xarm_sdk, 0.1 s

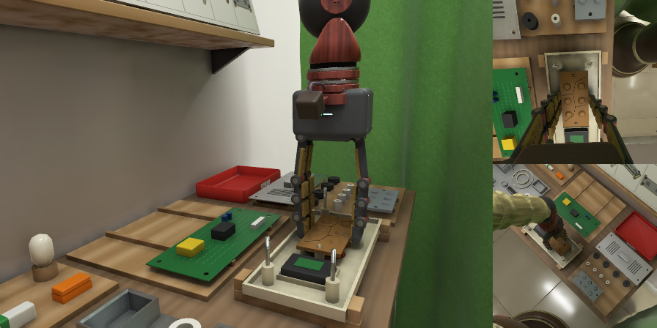R 519 -173 867, -1 0 -100, -79 62 1, 55. Camera 705 248 1056, -16 -96 -22, -98 18 -3
arm.set_servo_cartesian([518.6, -173.5, 867.2, 179.6, -0.2, -128.2])
arm.set_gripper_position(356)

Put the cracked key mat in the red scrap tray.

arm.set_servo_cartesian([519.1, -173.3, 873.4, 179.5, -0.2, -128.2])
arm.set_gripper_position(337)
